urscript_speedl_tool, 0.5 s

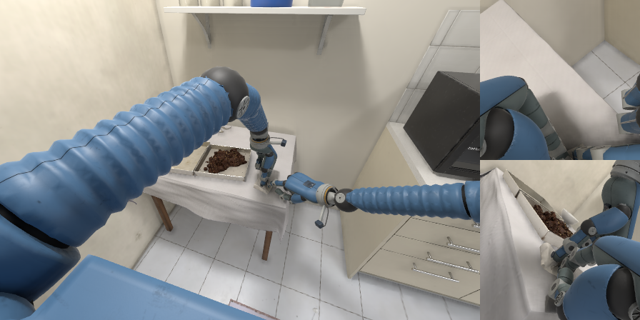R 229 744 609, -12 93 35, -62 -35 70, 0, tips 56 124 151, 50 174 193, 9 64 103, -19 60 95. L 123 702 687, -13 90 -42, -43 -43 -80, 0, tips 25 -59 200, 31 -82 200, 11 -72 102, -19 -69 91. Camera 1479, 0 64 77, 100 0 0

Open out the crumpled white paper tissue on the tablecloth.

speedl(in_tool([0.037, -0.016, -0.079, 0.00, 0.00, 0.00]), a=5) # right
rq_move(254) # right
set_thumb([0.000, 0.000, 0.000]) # right
set_index([0.000, 0.007, -0.002]) # right
set_middle([0.000, 0.000, 0.000]) # right
set_ring([0.000, 0.000, 0.000]) # right
speedl(in_tool([0.000, 0.000, 0.000, 0.00, 0.00, 0.00]), a=5) # left
rq_move(255) # left
set_thumb([0.000, 0.000, 0.000]) # left
set_index([0.000, 0.000, 0.000]) # left
set_middle([0.000, 0.000, 0.000]) # left
set_ring([0.000, 0.000, 0.000]) # left
